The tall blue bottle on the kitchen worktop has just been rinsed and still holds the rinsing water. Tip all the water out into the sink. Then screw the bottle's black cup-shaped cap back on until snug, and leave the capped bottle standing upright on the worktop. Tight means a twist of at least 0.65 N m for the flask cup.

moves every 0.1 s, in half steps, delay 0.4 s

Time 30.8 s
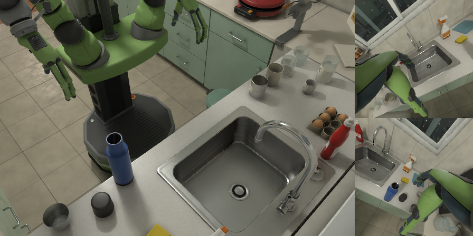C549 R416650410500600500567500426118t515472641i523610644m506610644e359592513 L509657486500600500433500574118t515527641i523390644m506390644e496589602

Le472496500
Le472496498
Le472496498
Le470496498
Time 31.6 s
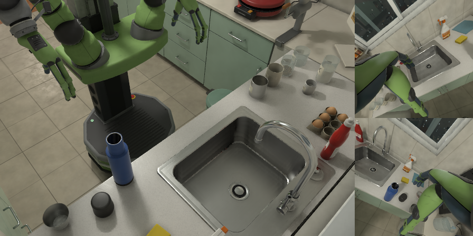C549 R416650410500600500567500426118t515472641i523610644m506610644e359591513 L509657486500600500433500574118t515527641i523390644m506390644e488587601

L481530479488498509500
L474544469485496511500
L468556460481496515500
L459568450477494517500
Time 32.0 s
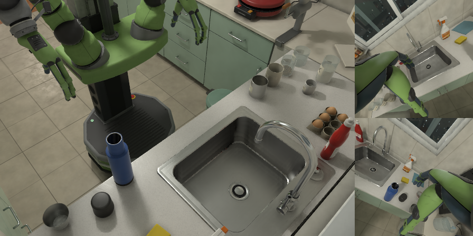C549 R416650410500600500567500426118t515472641i523610644m506610644e359592513 L508659485499600498433501574118t515527641i523390644m506390644e485587600

L453578443473494522500
L444586435469494524500
L440592431465492526500
L442594427463492526500
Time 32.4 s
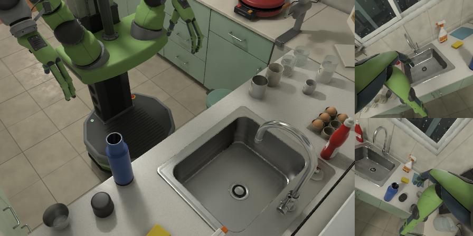C549 R416650410500600500567500426118t515472641i523610644m506610644e359592513 L503667478492599489431502572118t515527641i523390644m506390644e482587596

L444594429462492528500
L448592433462492528500
L448590435462492528500
L452588437464492528500
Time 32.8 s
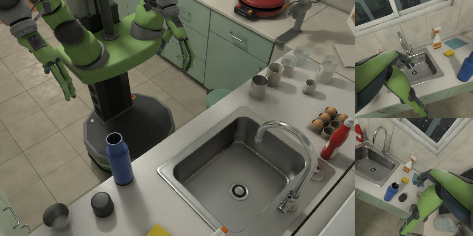C549 R416650410500600500567500426118t515472641i523610644m506610644e359592513 L494681466480594473428505569118t515528641i523390644m506390644e475589586

L454584437464492528500
L454582439463492526500
L454580439461492526500
L456578440461492526500
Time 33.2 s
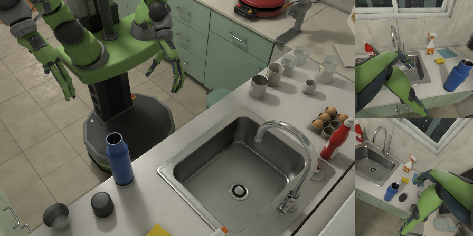C549 R416650409500600500567500426118t515472641i523610644m506610644e359592513 L484695454468583454424506565118t515528641i523390644m506390644e462595570

L458576440462492528500
L459572442464492528500e456596404
L459570444464492528500
L459568444464492528500
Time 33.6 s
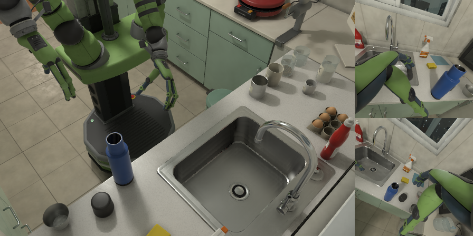C549 R416650409500600500567500426118t515472641i523610644m506610644e359591514 L476707443459567438420507560118t515528641i523390644m506390644e450606553

L463566444464492528500
L463564446464492528500e478610425
L465558448463492526500
L467552452465492526500
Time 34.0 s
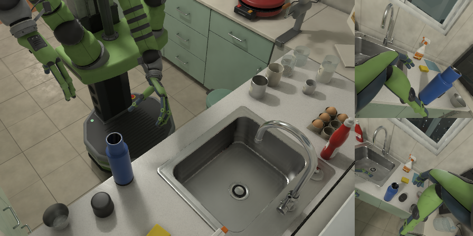C549 R416650409500600500567500426118t515472641i523610644m506610644e359592514 L469717432453546425417506555118t515527641i523390644m506390644e444622539

L471546458467492524500
L478540463471492522500
L480532469477494517500
L484524475481496515500
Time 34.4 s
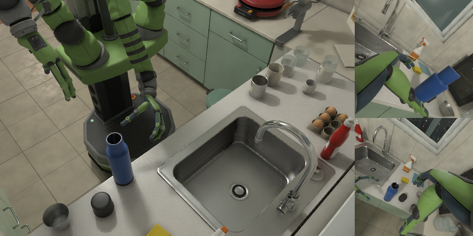C549 R416650409500600500567500426118t515472641i523610644m506610644e359592514 L463726423451524416414504551118t515528641i523390644m506390644e441638528

L487518481485496511500e497548482
L491512486488498509500e495536488
hold
L498502498
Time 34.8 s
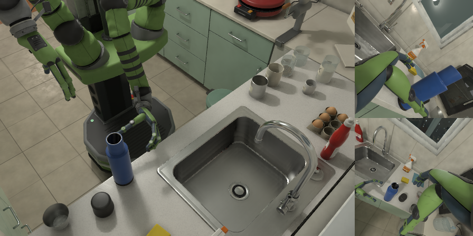C549 R416650409500600500567500426118t515472641i523610644m506610644e359592514 L460730417452507412412501548118t515528641i523390644m506390644e442650522

L500498500498500502500
hold
L500498502
hold
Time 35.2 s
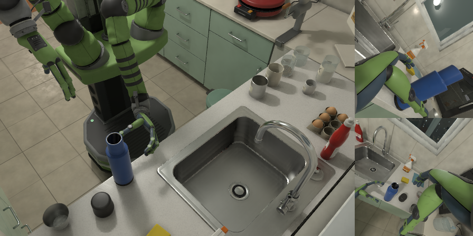C549 R416650409500600500567500426118t515472641i523610644m506610644e359592514 L459732415453501412412500547118t515528641i523390644m506390644e441655520

hold
hold
hold
L500496506
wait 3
L496498494
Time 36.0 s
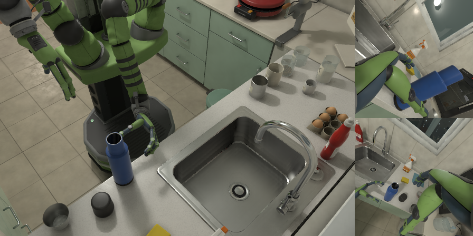C549 R416650409500600500567500426118t515472641i523610644m506610644e359592514 L459732415453500412412499547118t515528641i523390644m506390644e441655520

L491500483
L482502465
L473504452t500499501i500502500m500502500
L466506440t500496502i500503501e492534492
L466506438t500497501i500502500m500502500
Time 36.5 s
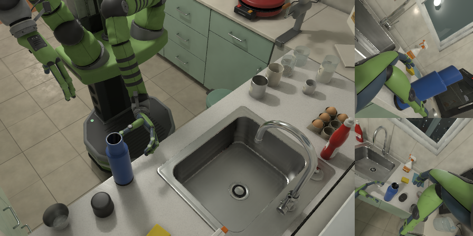C549 R416650410500600500567500426118t515472641i523610644m506610644e359592514 L459732415453500412412499547118t515528641i523390644m506390644e441655520

L466506440t500494502i500502500
L469504446t500485504i500512500m500509500
L473504454t500498501i500504500m500505500
L478502461t500500499i500503499m500505500
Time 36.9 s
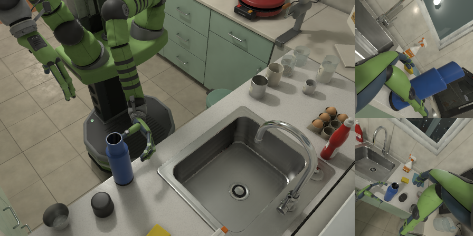C549 R416650409500600500567500426118t515472641i523610644m506610644e359592514 L455733407453500412412499547118t515525642i523392644m506391644e441660519

L484502471
L491498483
L496500492
hold
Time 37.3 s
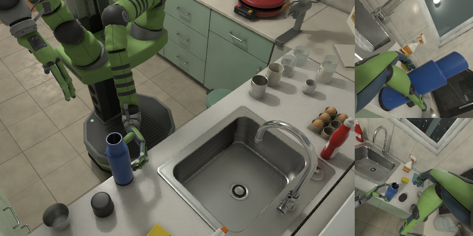C549 R416650409500600500567500426118t515472641i523610644m506610644e359591514 L450734398453500412412499547103t515517644i523399644m506398644e441665517

hold
Lt500497500i500504500m500503500
Lt500495503i500506501m500505500
Lt500494500i500506500m500505500
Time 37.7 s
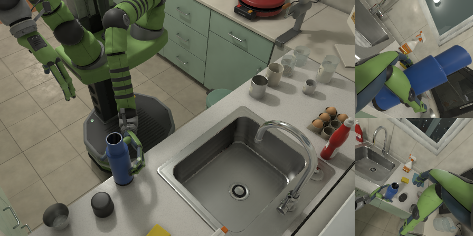C549 R416650409500600500567500426118t515472641i523610644m506610644e359591514 L448734394453500412412499547104t515519643i523399643m506399644e441667517

Lt500497501i500506500m500505500
Lt500495498i500505500m500505500
Li500506500m500505500
Li500505500m500505500
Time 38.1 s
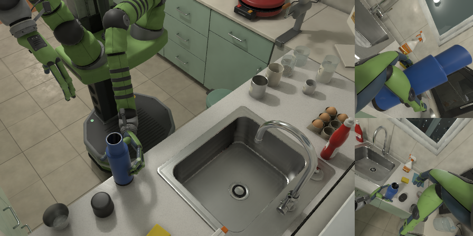C549 R416650409500600500567500426118t515472641i523610644m506610644e359591514 L448734394453500412412499547095t515515645i523405644m506404644e441667517

Li500505500m500505500
Lt500500501i500505500m500505500
Lt500501502i500501500m500501500
Lt500486503i499508499m500504499
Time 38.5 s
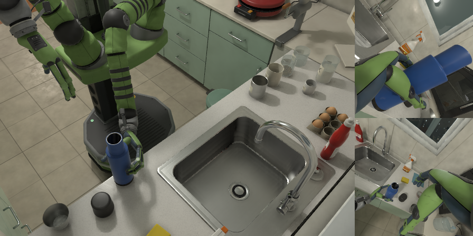C549 R416650409500600500567500426118t515472641i523610644m506610644e359591514 L448734394453500412412499547087t515514644i523412644m506410644e441667517

Lt500471504i499516498m500508498
Lt501460504i498524496m500512498
Lt501464505i498526496m500513498
Li498528495m500515497
